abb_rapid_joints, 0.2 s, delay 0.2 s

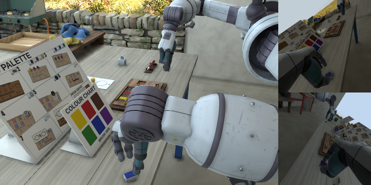R joints 129 49 -87 132 92 -55 3, 527 -2 69, 0 0 -100, 16 99 0, 6, tips 22 39 153, 24 76 154, 9 55 78. L joints -36 71 82 103 115 -75 -52, 486 655 62, 0 1 -100, -70 71 0, 39, tips 21 -28 153, 30 -88 154, 5 -88 154. Torso joints 270. Base. Camera 315 1128 540, 26 -84 -48, -95 -30 -1
T_ROB_R: MoveAbsJ [128.7,49.4,-87.3,132.2,92.2,-55.4,2.5], vmax, fine, tool0;
T_ROB_R: g_MoveTo 5.9;
T_ROB_R: Set_thumb [21.6,39.2,152.9];
T_ROB_R: Set_index [24.4,75.7,154.5];
T_ROB_R: Set_middle [9.0,55.3,78.5];
T_ROB_L: MoveAbsJ [-36.3,71.4,81.7,103.2,115.0,-75.4,-52.1], vmax, fine, tool0;
T_ROB_L: g_MoveTo 39.4;
T_ROB_L: Set_thumb [20.8,-28.2,153.2];
T_ROB_L: Set_index [30.2,-87.9,154.4];
T_ROB_L: Set_middle [5.3,-88.2,154.3];
Set_torso [270.0];
Set_base [0.0,0.0,0.0];

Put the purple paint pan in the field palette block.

T_ROB_R: MoveAbsJ [130.1,40.3,-87.1,125.8,92.6,-55.8,4.0], vmax, fine, tool0;
T_ROB_R: g_MoveTo 0.0;
T_ROB_R: Set_thumb [23.1,47.9,150.8];
T_ROB_R: Set_index [25.5,67.6,152.1];
T_ROB_R: Set_middle [9.0,55.3,78.4];
T_ROB_L: MoveAbsJ [-36.3,71.4,81.8,103.3,115.0,-75.4,-52.0], vmax, fine, tool0;
T_ROB_L: g_MoveTo 39.7;
T_ROB_L: Set_thumb [21.0,-28.8,153.3];
T_ROB_L: Set_index [30.2,-88.0,154.4];
T_ROB_L: Set_middle [5.3,-88.3,154.2];
